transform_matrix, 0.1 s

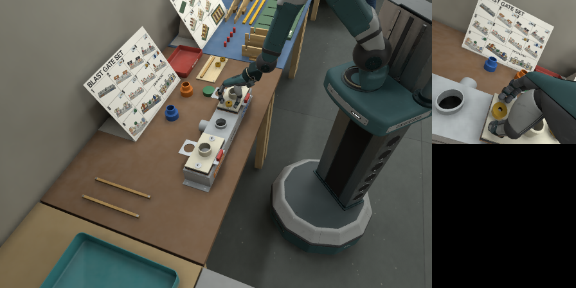R 457 -252 922, 25 16 -95, 54 -84 0, 46, tips 14 17 124, 24 76 125, 6 81 124. Base. Camera 843 594 1801, -22 -59 -78, -91 40 -4
matrix: 0.805 0.536 0.255 0.457 0.512 -0.844 0.159 -0.252 0.300 0.003 -0.954 0.922; gripper: 0.046; thumb: 0.014 0.017 0.124; index: 0.024 0.076 0.125; middle: 0.006 0.081 0.124
base: 0.000 0.000 0.000

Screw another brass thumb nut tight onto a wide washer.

matrix: 0.798 0.551 0.244 0.457 0.527 -0.835 0.161 -0.250 0.292 0.000 -0.956 0.921; gripper: 0.044; thumb: 0.015 0.020 0.124; index: 0.024 0.074 0.125; middle: 0.007 0.081 0.125
